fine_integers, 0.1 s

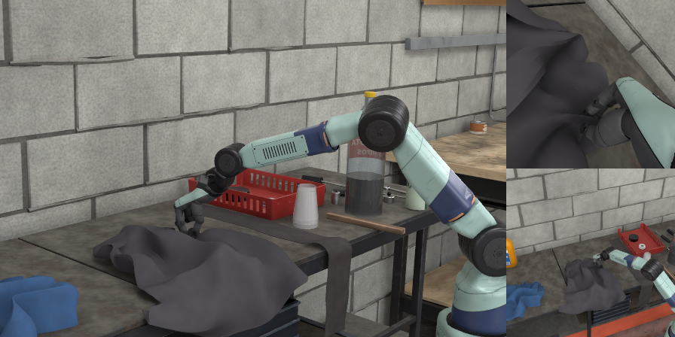R 707 -219 929, 0 0 -100, 87 -50 0, 0, tips 15 34 124, 24 48 125, 6 51 126, -10 40 58, -21 40 53. Camera 687 1647 1524, -7 -97 -22, -100 7 2
70713,-21895,92932,27212,15677,49,17,1461,3440,12442,2446,4807,12503,600,5108,12552,-994,4009,5834,-2137,4006,5321

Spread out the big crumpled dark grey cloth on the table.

70479,-22582,94732,27220,15663,35,0,2062,7643,10242,1651,2879,11491,440,3142,11324,-954,4096,5695,-2120,4070,5186
